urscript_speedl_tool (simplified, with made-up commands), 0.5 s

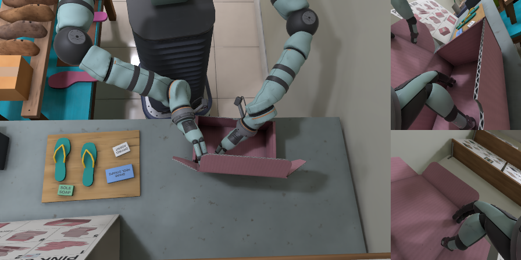R 48 812 206, 26 61 -75, 18 -79 -58, 44, tips 13 11 104, 18 67 105, 3 67 104. L 137 967 286, -1 100 -2, 71 2 70, 81, tips 13 6 102, 18 -89 104, 4 -89 105. Base. Camera 981, 3 94 34, 100 -4 0

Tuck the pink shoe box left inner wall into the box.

right: speedl(in_tool([0.008, -0.092, -0.122, 0.18, 0.03, 0.10]), a=5)
right: rq_move(114)
right: set_thumb([0.000, 0.000, 0.000])
right: set_index([0.000, 0.000, 0.000])
right: set_middle([0.001, 0.002, 0.001])
left: speedl(in_tool([0.000, 0.000, 0.000, 0.00, 0.00, 0.00]), a=5)
left: rq_move(40)
left: set_thumb([0.000, 0.000, 0.000])
left: set_index([0.000, 0.000, 0.000])
left: set_middle([0.000, -0.002, 0.000])
set_base([0.000, 0.000, 0.000])
